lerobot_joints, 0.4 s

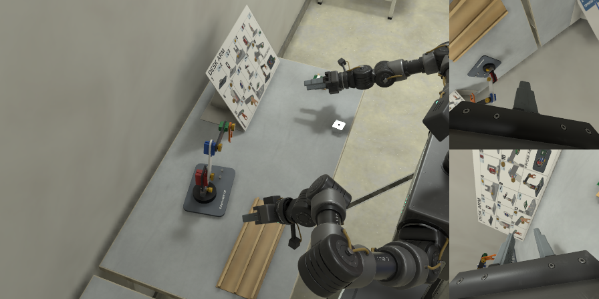R joints 31 77 -60 100 9 -2 -41, 601 -478 105, 91 31 -28, -10 -49 -87, 40. L joints 149 41 -125 141 -70 -18 139, 509 301 347, 76 7 -64, 43 68 59, 0. Torso joints 690. Base. Camera 179 1030 1657, 29 -55 -78, -90 -43 -3
{"right_j1.pos": 31.2, "right_j2.pos": 77.3, "right_j3.pos": -59.6, "right_j4.pos": 100.2, "right_j5.pos": 9.1, "right_j6.pos": -1.7, "right_j7.pos": -41.1, "right_grip.pos": 37, "left_j1.pos": 148.6, "left_j2.pos": 41.0, "left_j3.pos": -125.2, "left_j4.pos": 141.5, "left_j5.pos": -69.9, "left_j6.pos": -17.8, "left_j7.pos": 138.6, "left_grip.pos": 0, "t1.pos": 690.0, "forward.pos": 0.0, "left.pos": 0.0, "turn_left.pos": 0.0}

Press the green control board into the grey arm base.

{"right_j1.pos": 27.6, "right_j2.pos": 83.3, "right_j3.pos": -63.6, "right_j4.pos": 94.7, "right_j5.pos": 13.6, "right_j6.pos": -1.6, "right_j7.pos": -76.7, "right_grip.pos": 37, "left_j1.pos": 148.6, "left_j2.pos": 41.0, "left_j3.pos": -125.2, "left_j4.pos": 141.5, "left_j5.pos": -70.0, "left_j6.pos": -17.8, "left_j7.pos": 138.6, "left_grip.pos": 1, "t1.pos": 690.0, "forward.pos": -0.1, "left.pos": 0.0, "turn_left.pos": 0.0}
